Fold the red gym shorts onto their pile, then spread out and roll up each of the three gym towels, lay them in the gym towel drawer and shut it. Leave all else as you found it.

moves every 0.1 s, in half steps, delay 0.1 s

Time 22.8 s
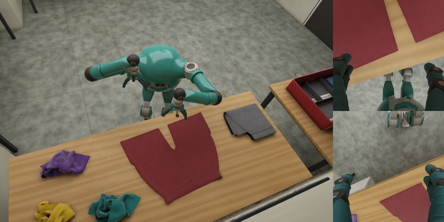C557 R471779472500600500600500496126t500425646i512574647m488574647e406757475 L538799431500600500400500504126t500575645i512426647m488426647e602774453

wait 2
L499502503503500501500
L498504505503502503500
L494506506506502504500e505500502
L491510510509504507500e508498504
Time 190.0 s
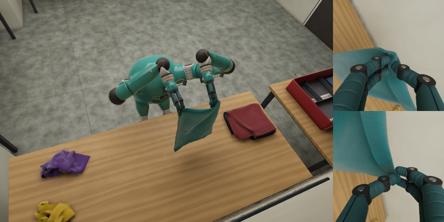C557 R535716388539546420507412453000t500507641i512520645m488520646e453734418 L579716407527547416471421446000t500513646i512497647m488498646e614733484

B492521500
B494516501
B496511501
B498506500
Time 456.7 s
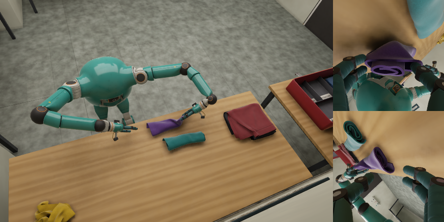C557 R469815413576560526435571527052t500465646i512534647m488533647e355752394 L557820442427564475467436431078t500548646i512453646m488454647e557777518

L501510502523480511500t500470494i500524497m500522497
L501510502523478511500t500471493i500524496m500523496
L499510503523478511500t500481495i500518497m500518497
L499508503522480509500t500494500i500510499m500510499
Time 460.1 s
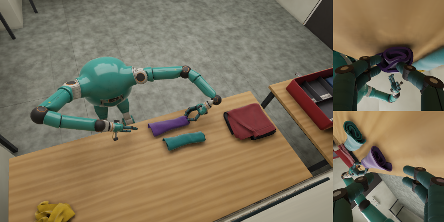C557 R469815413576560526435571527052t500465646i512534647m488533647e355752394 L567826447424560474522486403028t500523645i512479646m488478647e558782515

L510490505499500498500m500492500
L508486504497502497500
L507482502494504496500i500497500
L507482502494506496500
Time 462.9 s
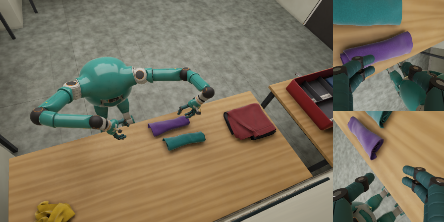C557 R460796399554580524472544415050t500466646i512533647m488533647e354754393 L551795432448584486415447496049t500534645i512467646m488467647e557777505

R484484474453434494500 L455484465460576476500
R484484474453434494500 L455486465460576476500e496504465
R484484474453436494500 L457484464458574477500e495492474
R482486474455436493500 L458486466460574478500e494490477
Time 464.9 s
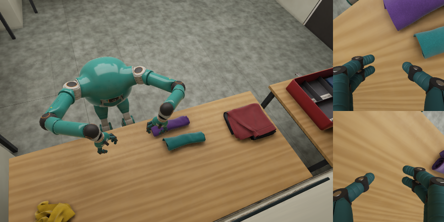C557 R442791370521597512550479584050t500466646i512533647m488533647e365760389 L506790396478598495596520481050t500534645i512467646m488467647e541766464

R486500479479416501500 L465502472485588488500e468482469
R488500479479418501500 L465498472483590489500e467486467
R486500479480416499500 L465500472483590487500e469496467
R486498479483422500500 L465500472483582489500e471492472
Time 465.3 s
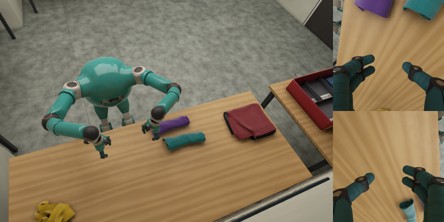C557 R439791365514599508491493599050t500466646i512533647m488533647e367761389 L498790390484599496564507423050t500534645i512467646m488467647e534763456

R491500486489452500500 L479500482491550493500
R499500496496482499500 L494500494497518497500
hold
hold
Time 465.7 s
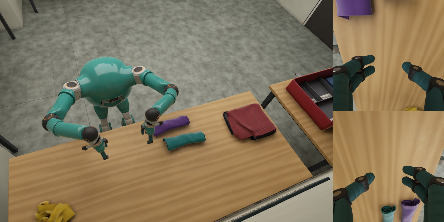C557 R437791363513599506462500592050t500466646i512533647m488533647e367762388 L494790387488599495537500407050t500534645i512467646m488467647e529762452

hold
B501498499
B503494496
B506489494
R497502497 B509484491
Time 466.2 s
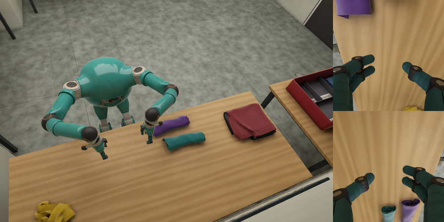C557 R436790362513599505462500593050t500466646i512533647m488533647e366762388 L493790386487599495537500407050t500534645i512467646m488467647e528762451

B511480489
B513476487
L498500501 B514473485
B516470483
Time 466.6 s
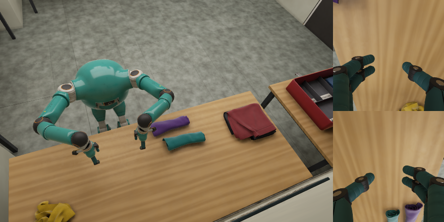C557 R425791354513599505465500594050t500466646i512533647m488533647e356762382 L483790376487599495534500406050t500534645i512467646m488467647e520762440

B517467481
B519465480
B519464480
B520463480
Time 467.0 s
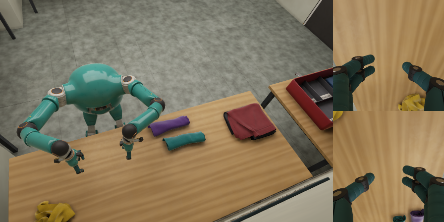C557 R406791341513599504471500596050t500466646i512533647m488533647e338762374 L465790360487599496529500404050t500534645i512467646m488467647e506762422

B520462479
B520462479
B519463479
B519464480
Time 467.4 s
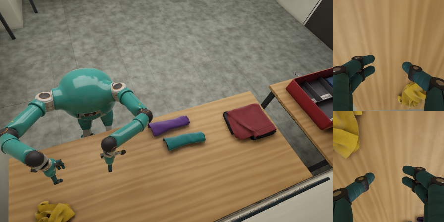C557 R383791328514599503477500597050t500466646i512533647m488533647e318762364 L443791343487599497523500403050t500534645i512467646m488467647e488762403

B518466481
B517468482
B515471483
B513475485
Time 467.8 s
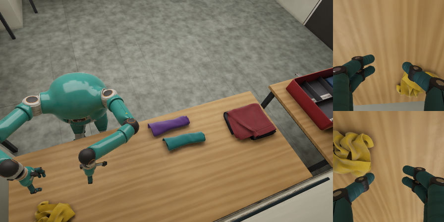C557 R361791317514599503482500598050t500466646i512533647m488533647e298762357 L421790329487599498517500401050t500534645i512467646m488467647e470762385

B512478488
B510482490
B508486492
B505491494
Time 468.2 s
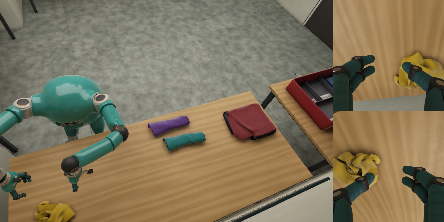C557 R346791311514599502486500599050t500466646i512533647m488533647e285762354 L407790320487599498513500401050t500534645i512467646m488467647e458762375

B503495497
hold
hold
hold
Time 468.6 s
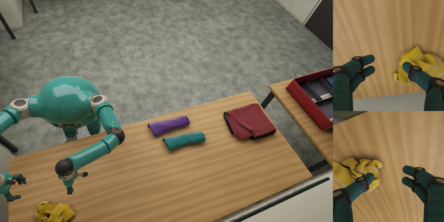C557 R342791309514599502487500599050t500466646i512533647m488533647e281762353 L403790318487599498512500401050t500534645i512467646m488467647e454762372

hold
hold
L490516491500496500500t500498500i500501500m500502500
L480530480500492500500t500494499i500504500m500505499
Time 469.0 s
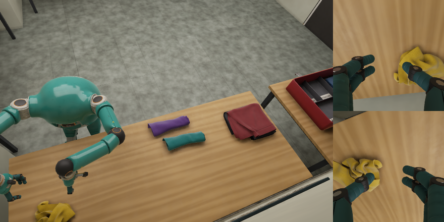C557 R342791310514599502487500599050t500466646i512533647m488533647e281762353 L403790318487599498512500401050t500534645i512467646m488467647e455762372

L474536475500490500500t500498500i500501500m500502500
L476534475500490500500t500501500m500499500
L477536477500490500500
L477536477500490500500
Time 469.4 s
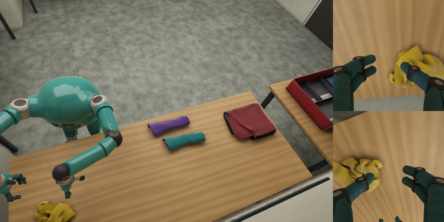C557 R342791309514599502487500599050t500466646i512533647m488533647e281762353 L398797313487599498518500402045t500531645i512469646m488470646e451765369

L477536477500490500500
L474536475498490501500
L474536475498490501500
L475536477500490500500
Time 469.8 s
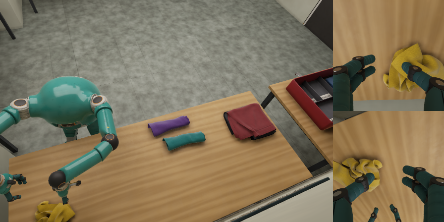C557 R342791309514599502487500599050t500466646i512533647m488533647e281762353 L393805308487599497526500403047t500533645i512468646m488468647e446769366

L477538477500490500500
L477538477498490501500e478510491
L477536477498490501500
L475532479500492500500
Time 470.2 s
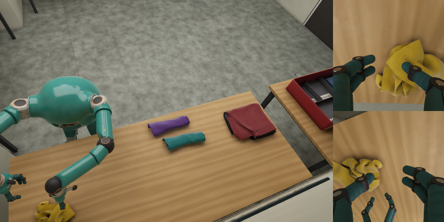C557 R342791309514599502487500599050t500466646i512533647m488533647e281762353 L388814303487599496533500406047t500533645i512468646m488468647e440772363

L484540485500494500500
L491544493
L495548498
L495544498
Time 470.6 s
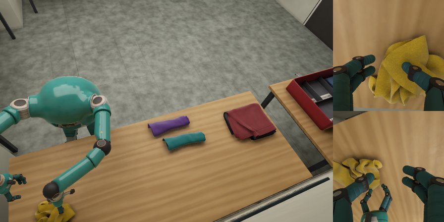C557 R342791309514599502487500599050t500466646i512533647m488533647e281762353 L384822299487599495537500407047t500533645i512468646m488468647e436776361

L497528497
hold
hold
hold
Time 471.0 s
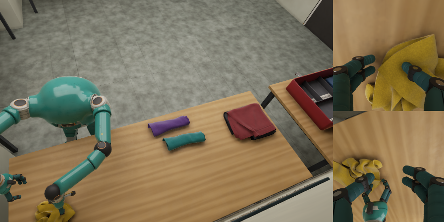C557 R342791309514599502487500599050t500466646i512533647m488533647e281762353 L383828299487599495537500407047t500533645i512468646m488468647e436780361

hold
L505504507
L509506514
L511506519
L512504521
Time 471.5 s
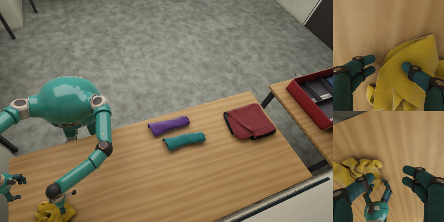C557 R342791309514599502487500599050t500466646i512533647m488533647e281762353 L384829300487599495537500407048t500533645i512468646m488468647e438780361

L510502522
L510500522
L509500520
L511500519e526492512
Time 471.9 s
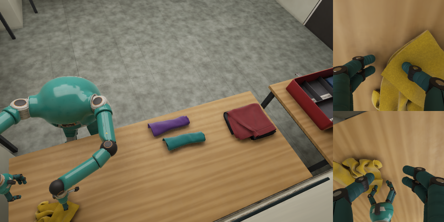C557 R342791309514599502487500599050t500466646i512533647m488533647e281762353 L387829305487599495537500407048t500533645i512468646m488468647e444780363

L510502522
L512502521
L512502521
L512502521
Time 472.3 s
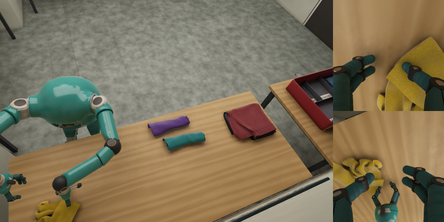C557 R342791310514599502487500599050t500466646i512533647m488533647e281762353 L389830310487599495537500407048t500533645i512468646m488468647e449780365

L510502522
L509502520
L506500511
hold
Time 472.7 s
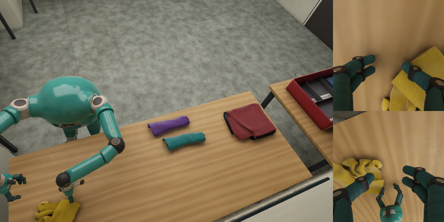C557 R342791309514599502487500599050t500466646i512533647m488533647e281762353 L391830314487599495537500407048t500533645i512468646m488468647e454780367

hold
hold
hold
L499492496
L497484492
